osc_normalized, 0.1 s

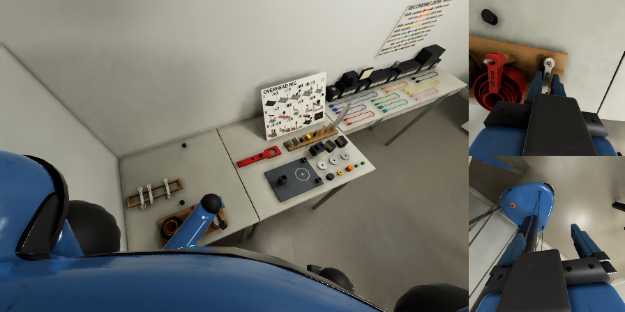R 123 -215 174, 0 0 -100, 0 -100 0, 94. L 334 168 60, 22 14 -97, 56 -83 1, 21. Base. Head 12 58. Camera 98 14 927, 52 11 -85, 21 -98 0

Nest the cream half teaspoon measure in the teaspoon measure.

[0.000, 0.000, 0.000, 0.000, 0.000, 0.000, -1.00, -0.004, -0.001, 0.035, 0.000, 0.000, 0.000, 0.43, 0.000, 0.000, 0.000, 0.000, 0.000]
